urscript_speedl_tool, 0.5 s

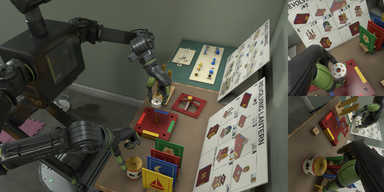R -57 646 461, 44 88 -17, 37 0 93, 64, tips 15 -7 124, 15 100 125, 6 44 74, -10 40 66, -21 39 60. L 37 611 683, -14 94 -31, -90 0 43, 21, tips 15 -21 124, 15 -71 125, 6 -44 63, -10 -43 56, -22 -42 51. Base. Camera 1540, -2 65 76, 100 2 0

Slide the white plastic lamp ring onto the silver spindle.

speedl(in_tool([0.000, 0.000, 0.000, 0.00, 0.00, 0.00]), a=5) # right
rq_move(84) # right
set_thumb([0.000, 0.000, 0.000]) # right
set_index([0.000, 0.000, 0.000]) # right
set_middle([0.000, 0.000, 0.000]) # right
set_ring([0.000, 0.000, 0.000]) # right
set_little([0.000, 0.000, 0.000]) # right
speedl(in_tool([-0.014, 0.004, 0.033, 0.00, 0.00, 0.00]), a=5) # left
rq_move(238) # left
set_thumb([0.000, 0.000, 0.000]) # left
set_index([0.000, 0.000, 0.000]) # left
set_middle([0.000, 0.000, 0.000]) # left
set_ring([0.000, 0.000, 0.000]) # left
set_little([0.000, 0.000, 0.000]) # left
set_base([0.000, 0.000, 0.000])
